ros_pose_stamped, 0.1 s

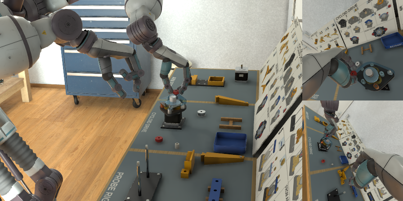R 618 -333 254, 32 -7 -95, 73 65 19, 10, tips 21 36 153, 24 79 155, 9 55 93. L 682 59 113, -1 -2 -100, -92 -39 1, 16, tips 22 -39 152, 33 -76 154, 9 -75 154. Base. Camera 950 -1467 691, -21 90 -37, 98 22 -4
right_pose: {position: {x: 0.6178, y: -0.3333, z: 0.2545}, orientation: {x: 0.414, y: 0.895, z: 0.034, w: 0.161}}
right_gripper: {position: 0.0105}
right_thumb: {thumb_x: 0.0213, thumb_y: 0.0362, thumb_z: 0.1532}
right_index: {index_x: 0.0236, index_y: 0.0794, index_z: 0.1547}
right_middle: {middle_x: 0.0086, middle_y: 0.0546, middle_z: 0.0933}
left_pose: {position: {x: 0.6817, y: 0.0586, z: 0.1126}, orientation: {x: 0.834, y: -0.552, z: 0.004, w: 0.010}}
left_gripper: {position: 0.0163}
left_thumb: {thumb_x: 0.0219, thumb_y: -0.0390, thumb_z: 0.1525}
left_index: {index_x: 0.0334, index_y: -0.0762, index_z: 0.1543}
left_middle: {middle_x: 0.0092, middle_y: -0.0752, middle_z: 0.1540}
base: {forward: 0.0000, left: 0.0000, turn_left: 0.000}

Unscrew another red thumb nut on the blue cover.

right_pose: {position: {x: 0.6182, y: -0.3331, z: 0.2542}, orientation: {x: 0.414, y: 0.895, z: 0.035, w: 0.161}}
right_thumb: {thumb_x: 0.0215, thumb_y: 0.0362, thumb_z: 0.1535}
right_index: {index_x: 0.0236, index_y: 0.0798, index_z: 0.1548}
right_middle: {middle_x: 0.0086, middle_y: 0.0546, middle_z: 0.0930}
left_pose: {position: {x: 0.6829, y: 0.0577, z: 0.1120}, orientation: {x: 0.941, y: -0.338, z: 0.000, w: 0.002}}
left_gripper: {position: 0.0013}
left_thumb: {thumb_x: 0.0237, thumb_y: -0.0522, thumb_z: 0.1488}
left_index: {index_x: 0.0325, index_y: -0.0709, index_z: 0.1524}
left_middle: {middle_x: 0.0089, middle_y: -0.0695, middle_z: 0.1518}
base: {forward: 0.0001, left: 0.0000, turn_left: 0.000}
